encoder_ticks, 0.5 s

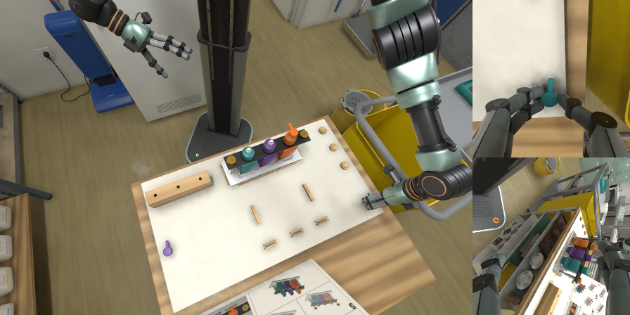R joints -42 8 136 55 -90 -83, 188 -76 196, -3 76 -65, 1 65 76, 126, tips 0 -75 146, 12 74 147, -12 74 147. L joints 19 43 37 44 -69 -96, 399 640 34, 0 0 -100, -49 87 0, 18, tips 0 17 147, 12 -18 147, -12 -17 147. Torso joints 945. Base. Camera 641 208 692, -38 -5 -92, -24 97 5
1569,2141,3595,2676,1027,1104,126,0,-75,146,12,74,147,-12,74,147,2267,2535,2467,2544,1264,952,18,0,17,147,12,-18,147,-12,-17,147,945,0,0,2048

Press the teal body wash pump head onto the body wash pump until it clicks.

1569,2141,3596,2676,1027,1104,126,0,-75,146,12,74,147,-12,74,147,2254,2538,2487,2549,1258,962,1,0,7,142,12,-9,144,-12,-10,144,945,0,0,2048
